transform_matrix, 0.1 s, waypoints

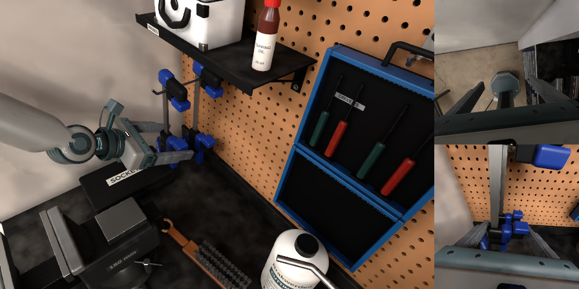R 441 -809 196, 4 -88 -47, -99 1 -11, 101. L 512 -103 423, 0 0 -100, 0 -100 0, 128. Camera -4 -553 667, 54 -49 -69, -63 -77 5
right matrix: -0.099 -0.994 0.037 0.441 -0.467 0.013 -0.884 -0.809 0.879 -0.105 -0.465 0.196; gripper: 0.101
left matrix: 1.000 0.000 -0.001 0.512 0.000 -1.000 0.001 -0.103 -0.001 -0.001 -1.000 0.423; gripper: 0.128

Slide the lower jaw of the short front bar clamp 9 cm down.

right matrix: -0.090 -0.995 0.035 0.441 -0.473 0.012 -0.881 -0.809 0.876 -0.096 -0.472 0.192; gripper: 0.092
